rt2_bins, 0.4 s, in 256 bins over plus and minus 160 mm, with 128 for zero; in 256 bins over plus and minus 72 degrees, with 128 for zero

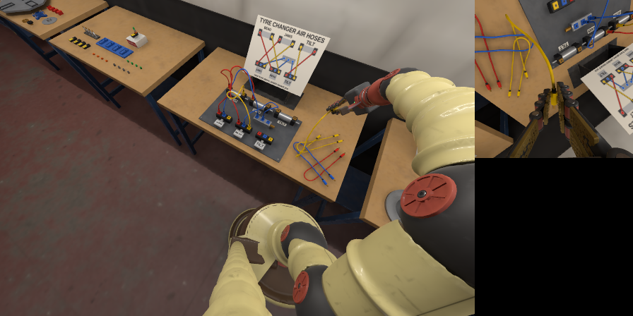R 581 -126 325, 49 9 -87, 62 67 42, 12. Base. Camera 35 201 858, 41 8 -91, 18 -98 0

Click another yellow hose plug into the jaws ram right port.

0 115 135 218 149 107 109 255 128 128 128
